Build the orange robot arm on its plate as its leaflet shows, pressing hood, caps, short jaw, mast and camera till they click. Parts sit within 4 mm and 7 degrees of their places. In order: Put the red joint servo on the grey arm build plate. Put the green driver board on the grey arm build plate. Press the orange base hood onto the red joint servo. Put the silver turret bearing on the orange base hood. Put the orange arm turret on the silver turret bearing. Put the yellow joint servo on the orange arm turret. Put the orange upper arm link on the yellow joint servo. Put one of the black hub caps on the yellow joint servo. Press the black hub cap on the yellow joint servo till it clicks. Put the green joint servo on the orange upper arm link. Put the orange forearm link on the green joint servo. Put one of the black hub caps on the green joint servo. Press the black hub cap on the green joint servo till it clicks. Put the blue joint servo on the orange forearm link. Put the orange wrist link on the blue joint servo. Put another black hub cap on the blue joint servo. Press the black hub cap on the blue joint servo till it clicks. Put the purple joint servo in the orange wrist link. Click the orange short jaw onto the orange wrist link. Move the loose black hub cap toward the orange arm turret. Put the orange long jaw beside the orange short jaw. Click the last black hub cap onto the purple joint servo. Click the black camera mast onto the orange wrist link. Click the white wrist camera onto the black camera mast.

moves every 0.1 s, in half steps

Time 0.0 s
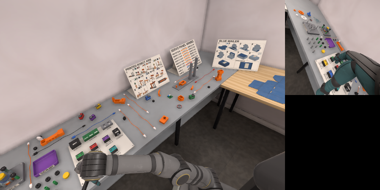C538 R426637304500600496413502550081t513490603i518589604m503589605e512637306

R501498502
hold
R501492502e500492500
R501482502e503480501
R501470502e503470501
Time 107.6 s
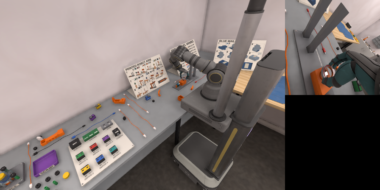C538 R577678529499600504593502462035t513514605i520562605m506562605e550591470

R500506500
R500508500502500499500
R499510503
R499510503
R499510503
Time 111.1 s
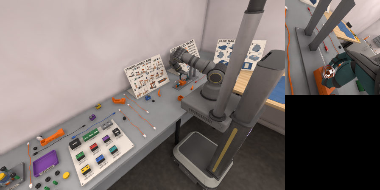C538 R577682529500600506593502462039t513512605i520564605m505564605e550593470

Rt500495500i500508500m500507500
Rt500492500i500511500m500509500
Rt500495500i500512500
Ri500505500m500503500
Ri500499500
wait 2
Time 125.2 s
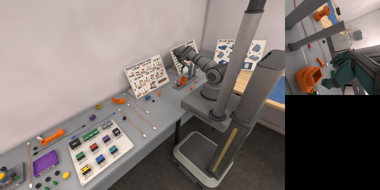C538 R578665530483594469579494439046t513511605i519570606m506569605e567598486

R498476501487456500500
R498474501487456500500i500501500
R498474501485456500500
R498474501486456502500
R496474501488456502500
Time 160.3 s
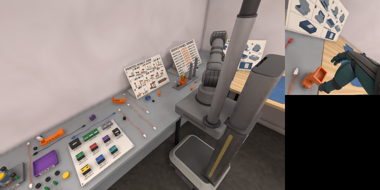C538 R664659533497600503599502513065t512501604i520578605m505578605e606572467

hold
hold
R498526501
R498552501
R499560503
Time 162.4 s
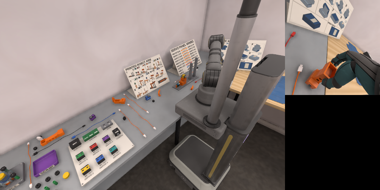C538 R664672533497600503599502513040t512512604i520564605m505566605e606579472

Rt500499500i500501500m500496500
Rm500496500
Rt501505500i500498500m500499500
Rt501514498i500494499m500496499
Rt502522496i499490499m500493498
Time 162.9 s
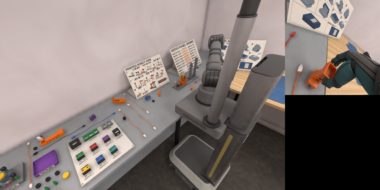C538 R664672533497600503599502513037t513514604i520563605m505564605e606579472

Rt501521495i499490498m500491497
Rt501521495i499489498m500490497
Ri499488498m500489497
R498496501
R498484501500498500500e508490491
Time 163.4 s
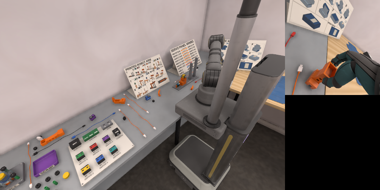C538 R664671533497600503599502513036t512515604i520563605m506563605e606579472

R496468499500496500500
R489444491497484499500
R476426482495472497500
R460408473493462498500
R448402468493458498500
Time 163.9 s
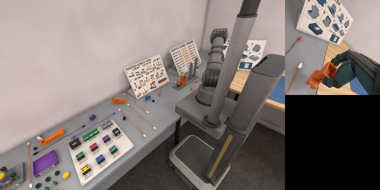C538 R661659531498600500596502528036t512514604i520563605m506563605e604568464

R438404469494456500500
R431410473492454500500
R426420479492454500500
R424428484492454500500
R422440486494454502500
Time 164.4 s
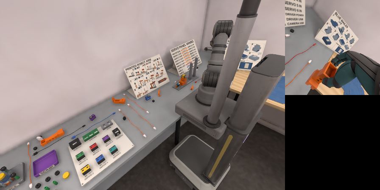C538 R644638525500600495578503562036t512514604i520563605m506563605e598553447

R420448491494454502500
R417456494495454504500
R414462499495454504500
R415470501495454504500
R413476504497454503500
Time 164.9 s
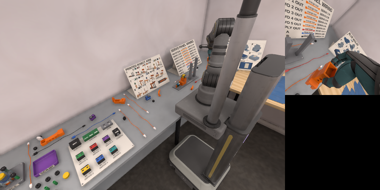C538 R625629524501600491551507586036t512514604i520563605m506563605e593549435

R414482508497454505500
R415486510497454505500
R416492511497454505500
R418496513497456505500
R420500512499456504500
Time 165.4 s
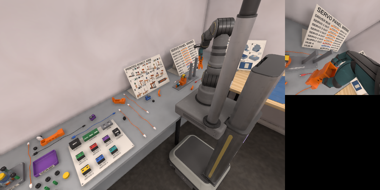C538 R606627526502599490518510598036t512514604i520563605m506563605e590548432

R424504511500454506500
R426510510500454506500
R429514514500454506500t503521495m499490497
R431518515502454506500
R433522512502454506500
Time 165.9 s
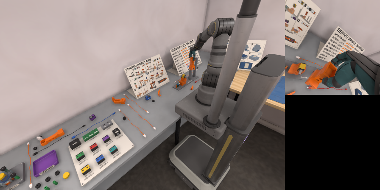C538 R590630529501600491482509598036t513515604i520563605m505563605e591548435

R436528511504454505500e525510528
R438534511504454505500e533514532
R446540508504456505500e538518536
R454544506504456505500
R468546504503462503500
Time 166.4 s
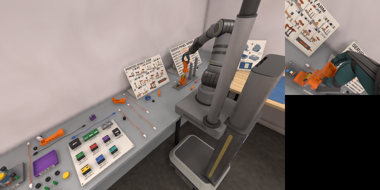C538 R577638531501600494449506586036t513515604i520563605m505563605e598552442

R480542504505468503500
R490528503503480501500
R496512501
Rt501521495
hold
R500500500
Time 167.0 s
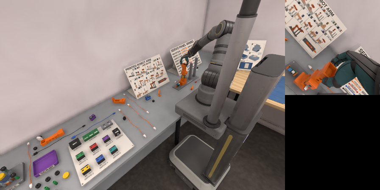C538 R575643532500600495439504579036t513515604i520563605m505563605e603555447

hold
hold
hold
R500502500
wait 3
Rt500521495
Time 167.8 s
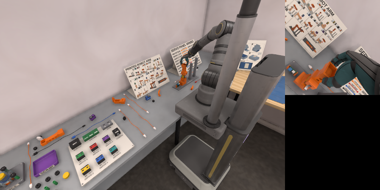C538 R575643532500600495439504579036t513515604i520563605m505563605e603555447

R501502502499500503500
R503504503499500504500
R504506505499500504500
R506506505499502504500
hold
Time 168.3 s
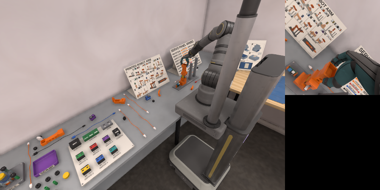C538 R576644532498600495439503579036t512515604i520563605m505563605e605556448

hold
R498502501
R498504501
R500504500
R500504500
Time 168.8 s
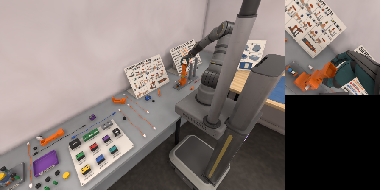C538 R576645532497600494440503580036t512515604i520563605m505563605e606556448

R500504500
R500506500
R500508500
R500510500
R499510498
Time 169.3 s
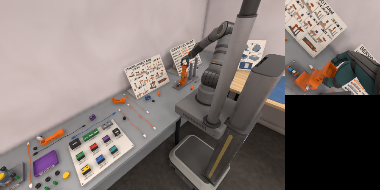C538 R576647532497600494440503580036t512515604i520563605m505563605e606557449

R499508498
hold
hold
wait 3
R500500500500502500500
R499504498
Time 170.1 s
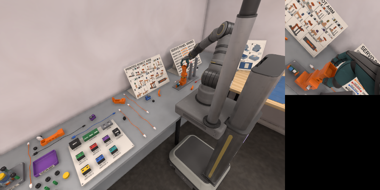C538 R576648532497600495440503580036t512515604i520563605m505563605e607557449

R499510498
R499512498t502521495
R500512500
R500510500
R500508500501502502500
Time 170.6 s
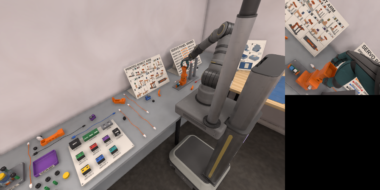C538 R576650531497600495440503580036t512515604i520563605m505563605e607558450

R500506500
R500504500
hold
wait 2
Rt501511499i500494499m500495499
Rt500499500i500499500m500499500
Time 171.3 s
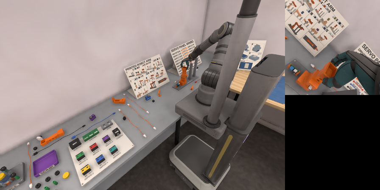C538 R576651531496600495441502581036t512514604i520563605m505563605e608558450

Ri500501500m500501500
Rt500499500i500502500m500502500
Rt500499500i500503500m500503500
Rt500498500i500503500m500503500
Rt500493500i500508500m500508500
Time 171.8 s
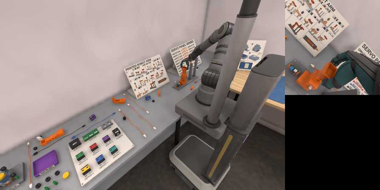C538 R576651531496600495441502581043t512511605i520566605m505567605e608558450

Rt501494500m500506500
hold
Rt501499500
R501492502
R501476502
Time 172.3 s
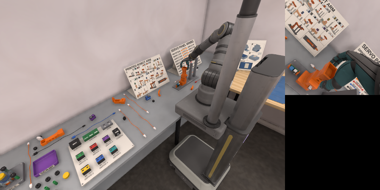C538 R576651531496600495441502581054t513506605i520573605m505572605e608558450

R499462503
R499456503
R499464503
R501478502
hold
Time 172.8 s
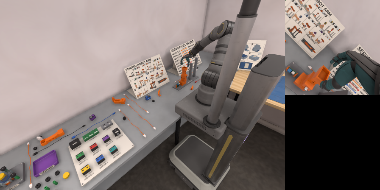C538 R576643532496600495441502581054t513506605i520573605m505572605e605555446

hold
R498500501
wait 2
R530494480499486496500t500503500i500498500m500497500
R562488458498474492500i500499500m500499500
R591492443497466490500t500509500i500496500m500496500
R598504438495466491500t500503500
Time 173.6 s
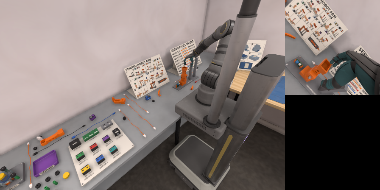C538 R585642526500600494432505573049t513509605i520571605m505570605e608554442

R603522441496464493500t500507500i500496500m500496500
R604536445496464495500t500499500i500499500m500499500
R604550451497462497500
R598558459496462499500m500501500
R591570468498462501500
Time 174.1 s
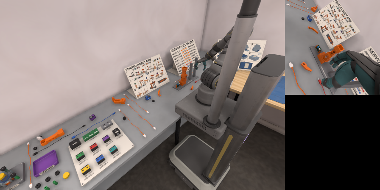C538 R606649514506600493416508553043t513512605i520568605m505568605e619559439

R586580473499464503500
R581592477501466504500
R575596479501468504500
R562594483503472503500
R548584485503478503500
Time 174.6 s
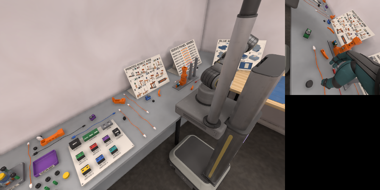C538 R624668508504600495404505528045t513511605i520568605m505568605e634576444

R529566491503484503500
R515548495501488504500
R506526498
R502512499
hold
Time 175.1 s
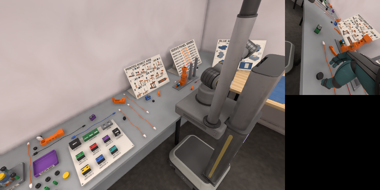C538 R630681506501600496402502517045t513511605i520568605m505568605e639585447

hold
hold
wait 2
R497496503
hold
hold
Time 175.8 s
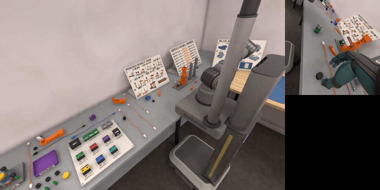C538 R630680506502600496402502517045t513511605i520568605m505568605e638584447

hold
R498526501
R499550503
R499560503
R499550503
R498536501
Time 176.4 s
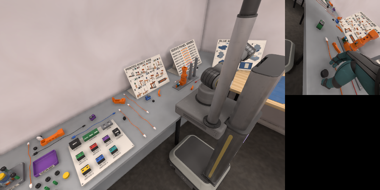C538 R630689507501600496402502517045t513511605i520568605m505568605e640591449

R498526501
R498514501
hold
hold
hold
R499500498t500505500i500495500m500495500
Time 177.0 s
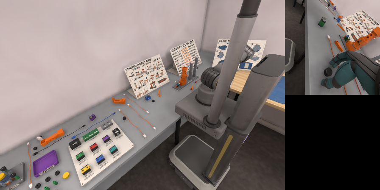C538 R630693507502600496402502517045t513511605i520568605m505568605e640593450

hold
Rt500505500i500495500m500495500
R500500500t500505500i500495500m500495500
Rt500504500i500495500m500495500
Rt500504500i500495500m500495500
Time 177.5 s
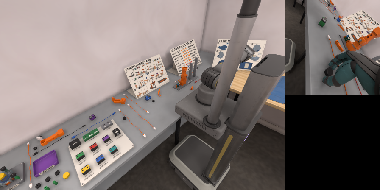C538 R630693506502600496402502517030t513518605i520561605m505560605e640593450

Rt500505500i500494500m500495500
Rt500505500i500494500m500495500
Rt500505500i500494500m500495500
Rt500505500i500494500m500495500
Rt500503500i500494500m500495500
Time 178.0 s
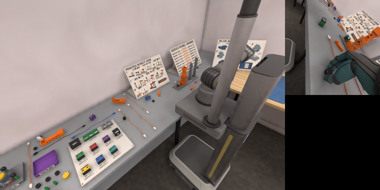C538 R630693506502600496402502517018t513523605i520553606m505554606e640593450

Rt500504499i500498499m500499499
Rt500510497i499497498m500497498
Rt501515495i499495497m500496497
Rm500494498
Rt501513496i499493498m500493498
